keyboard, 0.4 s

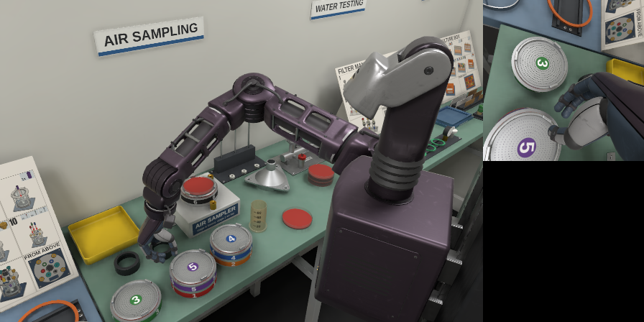R -158 618 570, 44 90 4, -90 44 -7, 18, tips 13 24 104, 20 55 105, 6 55 105, -9 34 55, -18 33 49. Base. Camera 1487, 1 54 84, 100 -1 0

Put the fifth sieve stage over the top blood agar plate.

> f2 z5 thumb -1 -7 2 index 0 5 0 middle 0 5 1 ring 0 0 2 little 0 -1 3
